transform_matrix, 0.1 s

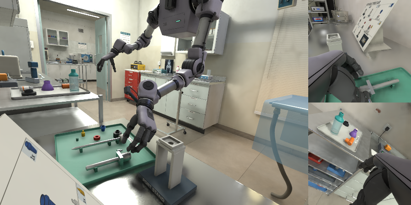R 344 -388 240, 0 0 -100, 100 0 0, 96, tips 15 -12 123, 26 105 124, 5 106 125, -16 106 122, -40 102 103. L 533 373 65, 59 -1 -81, -2 -100 0, 39, tips 15 -20 124, 23 -74 125, 5 -74 125, -11 -40 66, -27 -38 60. Base. Camera 735 779 327, -57 -78 -26, -82 57 7
right matrix: 0.000 1.000 0.000 0.344 1.000 0.000 0.000 -0.388 0.000 0.000 -1.000 0.240; gripper: 0.096; thumb: 0.015 -0.012 0.123; index: 0.026 0.105 0.124; middle: 0.005 0.106 0.125; ring: -0.016 0.106 0.122; little: -0.040 0.102 0.103
left matrix: 0.809 -0.023 0.587 0.533 -0.019 -1.000 -0.012 0.373 0.588 -0.002 -0.809 0.065; gripper: 0.039; thumb: 0.015 -0.020 0.124; index: 0.023 -0.074 0.125; middle: 0.005 -0.074 0.125; ring: -0.011 -0.040 0.066; little: -0.027 -0.038 0.060
base: 0.000 0.000 0.000

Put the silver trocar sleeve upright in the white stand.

left matrix: 0.809 -0.023 0.588 0.533 -0.019 -1.000 -0.013 0.373 0.588 -0.001 -0.809 0.044; thumb: 0.015 -0.019 0.124; ring: -0.011 -0.040 0.067
